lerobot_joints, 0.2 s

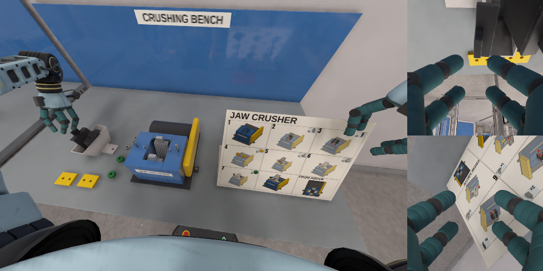R joints 144 81 -109 121 116 -115 15, 331 -331 314, 0 -1 -100, 87 49 0, 36, tips 19 -26 131, 19 26 131, -19 26 131, -19 -26 131. L joints -64 130 27 44 -59 101 -117, 419 573 149, -48 5 -88, -12 -99 1, 22, tips 18 19 131, 19 -19 131, -19 -18 131, -19 19 131. Torso joints 635. Camera 128 7 547, 60 5 -80, 9 -100 0
{"right_j1.pos": 144.2, "right_j2.pos": 80.8, "right_j3.pos": -108.5, "right_j4.pos": 120.9, "right_j5.pos": 116.2, "right_j6.pos": -115.3, "right_j7.pos": 15.0, "right_grip.pos": 33, "right_thumb_x.pos": 18.5, "right_thumb_y.pos": -26.2, "right_thumb_z.pos": 130.8, "right_index_x.pos": 18.6, "right_index_y.pos": 26.4, "right_index_z.pos": 131.1, "right_middle_x.pos": -18.6, "right_middle_y.pos": 26.2, "right_middle_z.pos": 131.1, "right_ring_x.pos": -18.6, "right_ring_y.pos": -26.4, "right_ring_z.pos": 131.1, "left_j1.pos": -64.2, "left_j2.pos": 130.4, "left_j3.pos": 26.8, "left_j4.pos": 44.1, "left_j5.pos": -59.2, "left_j6.pos": 101.0, "left_j7.pos": -117.1, "left_grip.pos": 19, "left_thumb_x.pos": 18.2, "left_thumb_y.pos": 19.0, "left_thumb_z.pos": 131.3, "left_index_x.pos": 18.6, "left_index_y.pos": -18.9, "left_index_z.pos": 131.0, "left_middle_x.pos": -18.6, "left_middle_y.pos": -18.5, "left_middle_z.pos": 130.7, "left_ring_x.pos": -18.6, "left_ring_y.pos": 19.5, "left_ring_z.pos": 131.3, "t1.pos": 634.6}

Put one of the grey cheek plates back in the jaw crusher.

{"right_j1.pos": 144.2, "right_j2.pos": 80.7, "right_j3.pos": -108.5, "right_j4.pos": 120.9, "right_j5.pos": 116.2, "right_j6.pos": -115.3, "right_j7.pos": 14.9, "right_grip.pos": 33, "right_thumb_x.pos": 18.5, "right_thumb_y.pos": -26.2, "right_thumb_z.pos": 131.6, "right_index_x.pos": 18.6, "right_index_y.pos": 26.3, "right_index_z.pos": 131.1, "right_middle_x.pos": -18.6, "right_middle_y.pos": 26.4, "right_middle_z.pos": 131.2, "right_ring_x.pos": -18.6, "right_ring_y.pos": -25.8, "right_ring_z.pos": 131.2, "left_j1.pos": -64.2, "left_j2.pos": 130.4, "left_j3.pos": 26.6, "left_j4.pos": 44.5, "left_j5.pos": -59.4, "left_j6.pos": 100.5, "left_j7.pos": -116.8, "left_grip.pos": 20, "left_thumb_x.pos": 18.2, "left_thumb_y.pos": 19.2, "left_thumb_z.pos": 131.3, "left_index_x.pos": 18.6, "left_index_y.pos": -19.2, "left_index_z.pos": 131.1, "left_middle_x.pos": -18.6, "left_middle_y.pos": -19.2, "left_middle_z.pos": 130.9, "left_ring_x.pos": -18.6, "left_ring_y.pos": 19.8, "left_ring_z.pos": 131.1, "t1.pos": 634.6}
